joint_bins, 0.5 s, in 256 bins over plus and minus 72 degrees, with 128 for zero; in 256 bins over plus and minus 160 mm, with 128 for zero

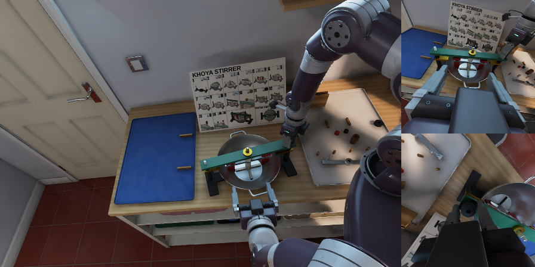R joints 42 18 49 103 0 9 163, 275 -380 166, 0 0 -100, 40 92 0, 42. L joints -26 13 84 70 -50 -58 11, 381 -131 228, 29 -87 -40, -95 -32 0, 94. Torso joints 909. Base. Camera 339 147 937, 29 -52 -80, -95 -26 -18

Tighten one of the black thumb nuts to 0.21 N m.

128 128 128 129 129 127 51 114 128 128 128 128 128 128 128 255 128 128 128 128
